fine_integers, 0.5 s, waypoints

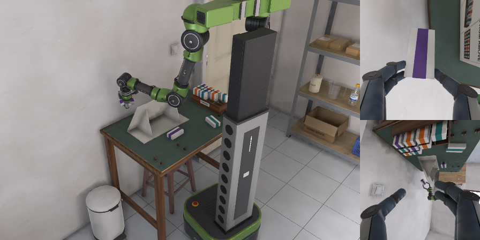R 431 -434 1147, 27 84 -47, -96 19 -22, 57, tips 0 -38 146, 12 37 147, -12 37 147. L 569 433 1050, 71 -14 -69, -69 6 -73, 49, tips 0 32 144, 12 -34 147, -12 -34 146. Base. Camera -1218 1221 2168, 68 -48 -55, -57 -82 0
43137,-43404,114666,-14505,15419,6205,5715,0,-3751,14575,1152,3676,14656,-1151,3672,14670,56929,43335,104985,-16713,18743,-8583,4862,0,3210,14444,1151,-3361,14651,-1152,-3363,14643,0,0,0

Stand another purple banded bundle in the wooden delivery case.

43144,-43387,114674,-14501,15416,6206,5688,0,-3744,14580,1152,3711,14660,-1151,3707,14674,58045,35145,108268,-10436,20510,-6937,3378,0,582,13563,1151,-970,14050,-1152,-971,14043,-2,-3,1
